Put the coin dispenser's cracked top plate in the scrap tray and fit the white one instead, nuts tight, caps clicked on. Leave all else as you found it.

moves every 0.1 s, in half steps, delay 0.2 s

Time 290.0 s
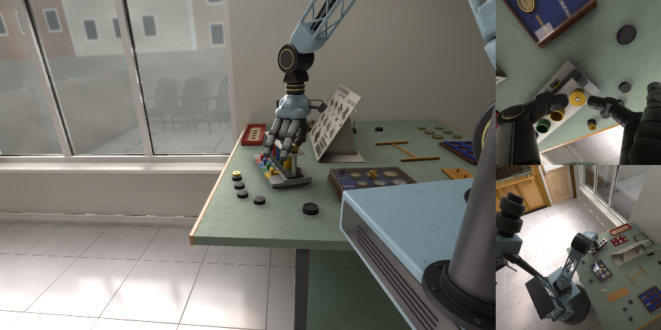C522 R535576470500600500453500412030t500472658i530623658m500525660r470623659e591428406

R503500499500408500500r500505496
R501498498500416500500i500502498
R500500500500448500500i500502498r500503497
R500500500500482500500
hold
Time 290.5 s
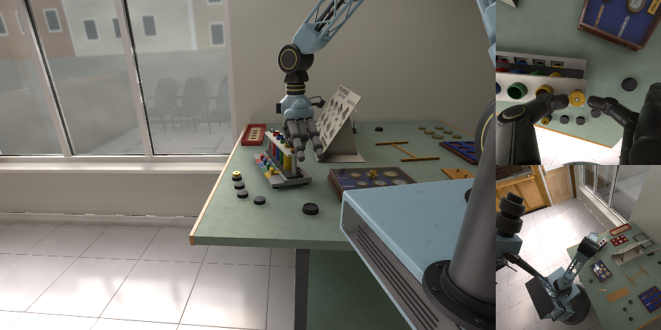C522 R535576470501600500534500406029t500472658i530623659m500525660r470625657e600431411

Ri500503497
Rt500502500i500502498m500498500
R500500500499502502500t500505500m500495500
R500500500499504502500
R500500500500504500500t500499500m500495500
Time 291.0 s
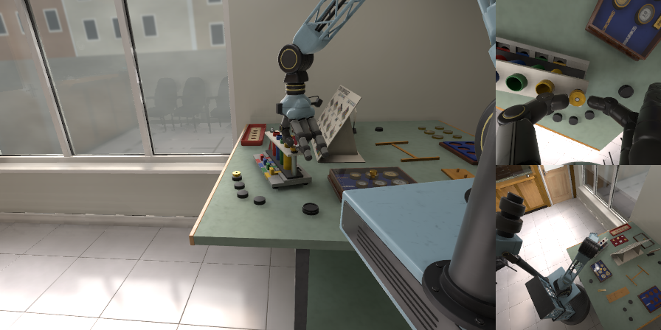C522 R535576470500600500537500407026t500474658i530622660m500524660r470625657e600431411

Rm500495500
R501500498500502500500t500501499m500497499r500499501
R500500500500510500500t500503499i500499500m500497498r500494505
R500500500500542500500i500498502r500493506
R500502500500576500500t500505499i500497502m500496498r500492506
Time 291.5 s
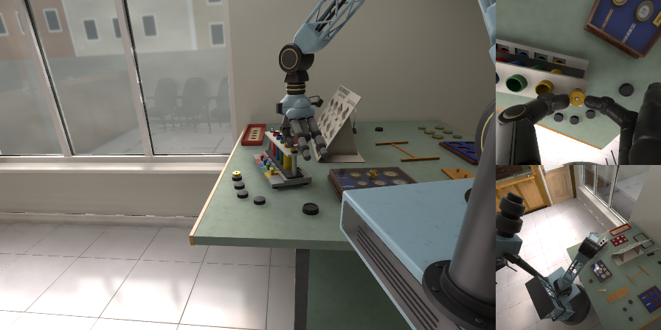C522 R535576470500600500532500405022t500474658i530621661m500520660r470623658e600431410

R498500499500592500500i500499501m500496498r500492506
R498500499500594500500i500499500m500496499r500492506
R500502500500592500500
R500502500500592500500t500504498i500500499r500495503
R500502500500592500500t500505498i500494504m500495498r500496503
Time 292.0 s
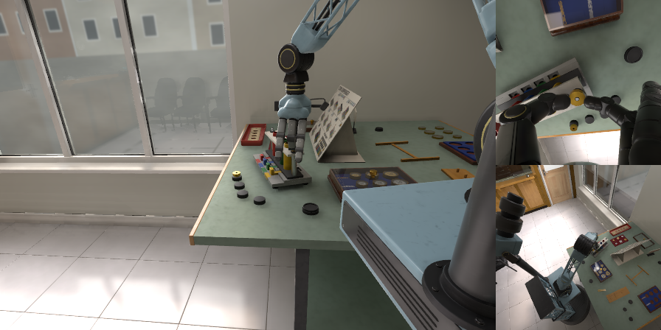C522 R535576470500600500453500412021t500475658i530615665m500519659r470612667e590428405

R500502500500592500500i500492505m500494498r500495503
R498502499498594499500t500506497i500492505m500492497r500494503
R500502500500594500500i500492505
R500502500500592500500t500507497i500493504m500491497r500494503
R500502500500592500500i500492504m500491496r500494503
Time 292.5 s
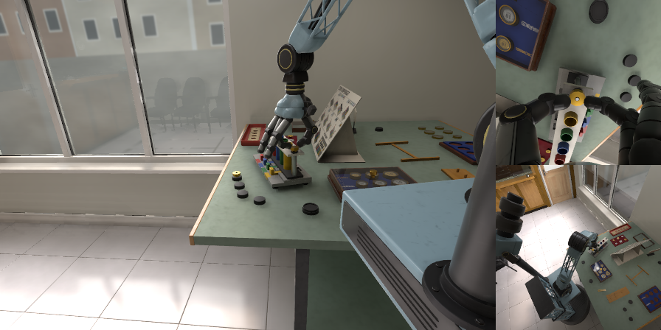C522 R535576471499600500402499482021t500475658i530606670m500519660r470603672e581426401

R500502500500592500500i500492504r500494503e460498482
R500500500500586500500
R498500499500554500500i500496502r500497502
hold
hold
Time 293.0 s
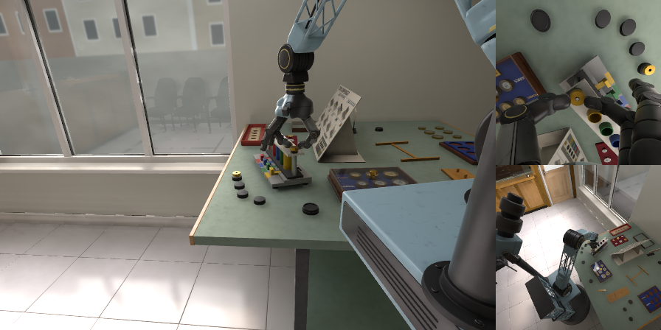C522 R535576471499600500416499555020t500475658i530596675m500519660r470597675e573426397

hold
R499500497500494500500t500504498m500495498
R499500497500486500500t500501500m500499500r500501500
R498500499500454500500t500499500m500501500
R498500499500422500500
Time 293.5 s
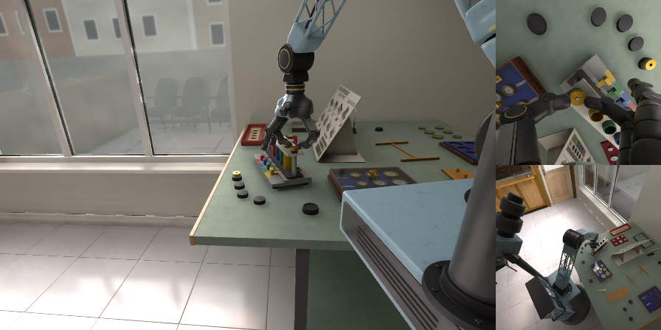C522 R535576471499600500413499549021t500475658i530595676m500519660r470596676e573425397

R500502500500408500500t500498500m500502500
R501502498500404500500m500502500
R501502498500406500500t500495500m500504500
R501500498500408500500t500496500i500502499m500504500r500501499
R503500499500406500500t500498500i500512494r500511493
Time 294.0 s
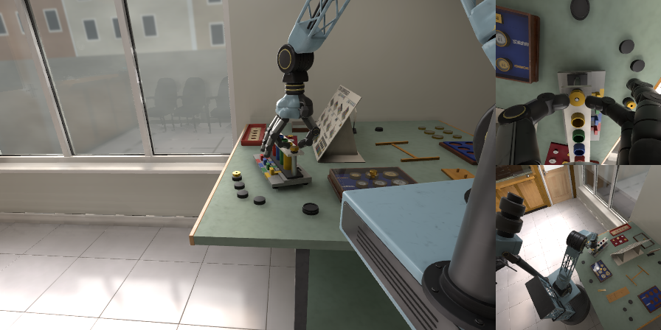C522 R534576471499600500404499473026t500473658i530595676m500522660r470597676e581426401

R502500501500406500500t500501500i500517491m500502500r500515491
R502500501500408500500i500516490r500518489
R500500500500408500500i500516489r500517488
R501500498500408500500i500513490r500512490
R501500498500408500500r500508493
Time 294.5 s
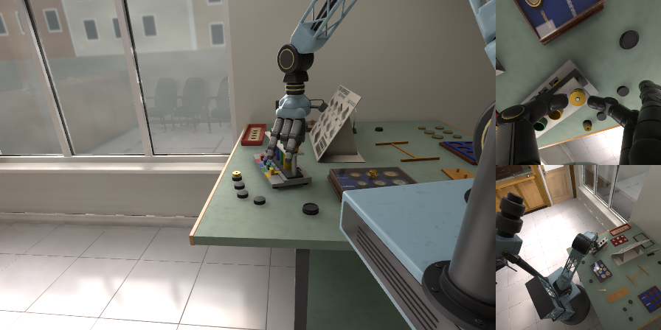C522 R535576471500600499461500408030t500472658i530615665m500525660r470616664e591428406

R503500499499408502500i500504496
R502502501499414502500
R502500501500446500500r500501499
hold
hold
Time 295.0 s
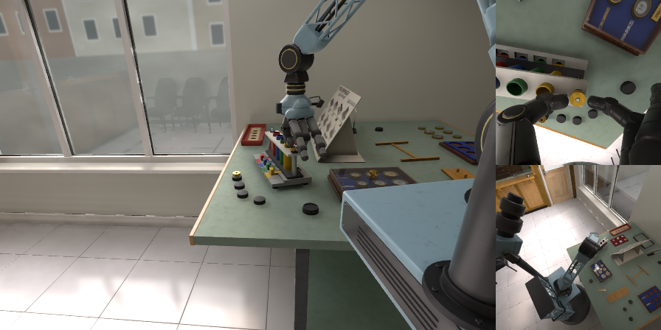C522 R535576471501600499536499407030t500472658i530624657m500525660r470624657e600432411

hold
Rt500502500m500498500
R500500500500504500500t500505500m500495500
hold
R500500500500504500500t500504500m500495500
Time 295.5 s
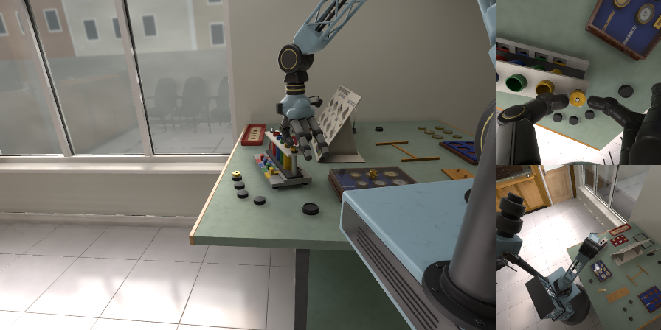C522 R535576470501600499536499407026t500473658i530624657m500524660r470624657e600432411

Rt500499500m500495500
R499500497500510500500t500501498i500500501m500496498r500500501
R498502499500542500500t500502498i500497503m500496497r500498503
R498502499500574500500t500504498i500495505m500495498r500495504e462486481
R498500499500590500500i500494505r500496504
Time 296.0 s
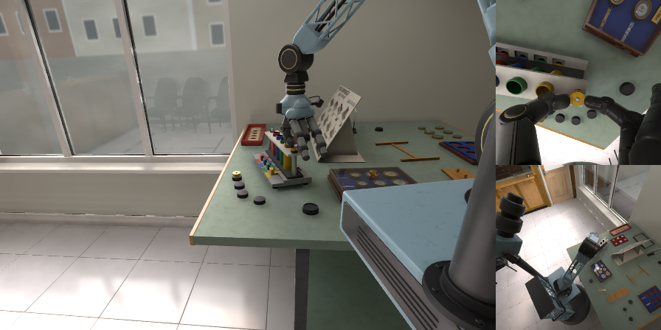C522 R535576470500600499521499402022t500475658i530624658m500520660r470625657e598431410

R498500499500594500500i500497503
R499502502500594500500
R499502502500592500500i500499501r500502498
R499500502500592500500i500500499
R499500502500592500500
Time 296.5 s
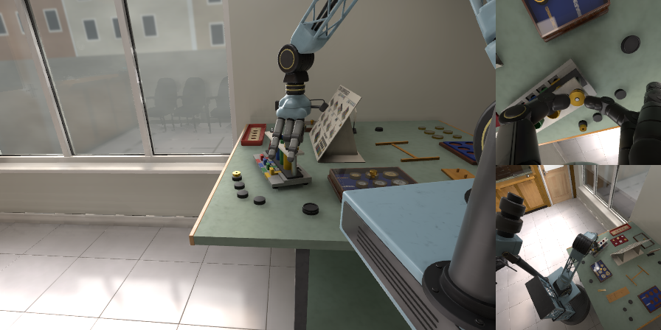C522 R535576470500600499438499422021t500475658i530619662m500520660r470618662e588428404

R500502500501592498500i500500499
R500502500501592498500i500498501
R500502500500592500500
R500502500500594500500
R502502501500594500500
